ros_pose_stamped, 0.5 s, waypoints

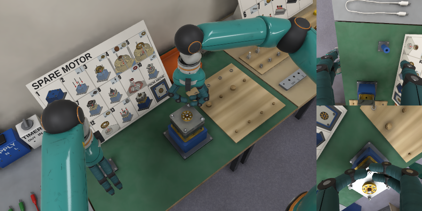R 550 -92 129, -5 9 -99, -84 -55 -1, 5, tips 0 -12 129, 12 8 129, -12 13 131. L 596 225 172, 0 0 -100, 97 -25 0, 126, tips 0 76 146, 12 -74 147, -12 -74 147. Base. Camera 277 262 778, 44 -36 -82, -75 -65 -11
right_pose: {position: {x: 0.5500, y: -0.0916, z: 0.1291}, orientation: {x: -0.879, y: 0.474, z: 0.044, w: 0.027}}
right_gripper: {position: 0.0051}
right_thumb: {thumb_x: 0.0000, thumb_y: -0.0120, thumb_z: 0.1288}
right_index: {index_x: 0.0115, index_y: 0.0077, index_z: 0.1293}
right_middle: {middle_x: -0.0115, middle_y: 0.0126, middle_z: 0.1314}
left_pose: {position: {x: 0.5961, y: 0.2250, z: 0.1717}, orientation: {x: -0.791, y: -0.611, z: 0.002, w: 0.002}}
left_gripper: {position: 0.1261}
left_thumb: {thumb_x: 0.0000, thumb_y: 0.0757, thumb_z: 0.1458}
left_index: {index_x: 0.0115, index_y: -0.0741, index_z: 0.1466}
left_middle: {middle_x: -0.0115, middle_y: -0.0739, middle_z: 0.1466}
base: {forward: 0.0000, left: 0.0000, turn_left: 0.000}

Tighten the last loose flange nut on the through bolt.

right_pose: {position: {x: 0.5515, y: -0.0919, z: 0.1284}, orientation: {x: -0.916, y: 0.398, z: 0.042, w: 0.033}}
right_gripper: {position: 0.0085}
right_thumb: {thumb_x: 0.0000, thumb_y: -0.0136, thumb_z: 0.1298}
right_index: {index_x: 0.0115, index_y: 0.0115, index_z: 0.1300}
right_middle: {middle_x: -0.0115, middle_y: 0.0124, middle_z: 0.1304}
left_pose: {position: {x: 0.5959, y: 0.2249, z: 0.1716}, orientation: {x: -0.791, y: -0.612, z: 0.002, w: 0.002}}
left_gripper: {position: 0.1258}
left_thumb: {thumb_x: 0.0000, thumb_y: 0.0756, thumb_z: 0.1459}
left_index: {index_x: 0.0115, index_y: -0.0740, index_z: 0.1467}
left_middle: {middle_x: -0.0115, middle_y: -0.0738, middle_z: 0.1467}
base: {forward: 0.0000, left: -0.0001, turn_left: 0.000}
